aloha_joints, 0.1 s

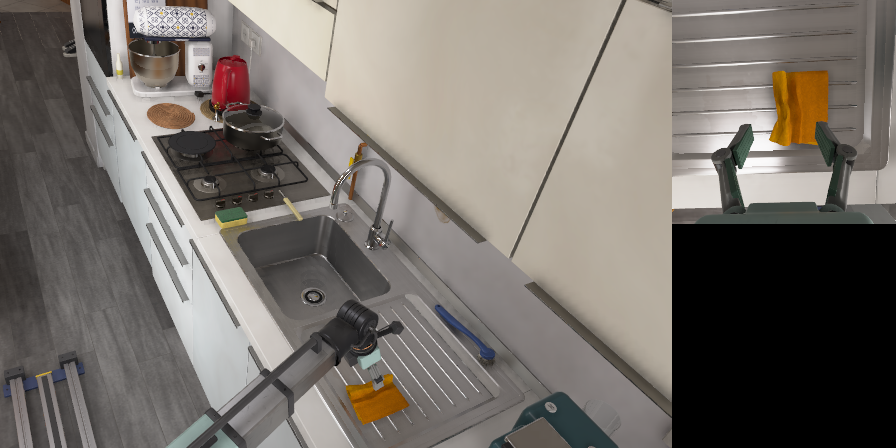R joints 71 100 103 109 -6 -81 -161, 270 -703 968, 1 -34 -94, -100 -1 0, 77. Torso joints 580. Base. Camera -374 -63 2044, 66 -47 -59, -48 -86 15
[1.234, 1.739, 0.103, 0.109, -0.108, -1.411, -2.815, 0.80, 0.580, 0.000, 0.000, 0.000]

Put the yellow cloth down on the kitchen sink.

[1.225, 1.811, 0.100, 0.105, -0.110, -1.486, -2.814, 0.83, 0.580, 0.000, 0.000, 0.000]
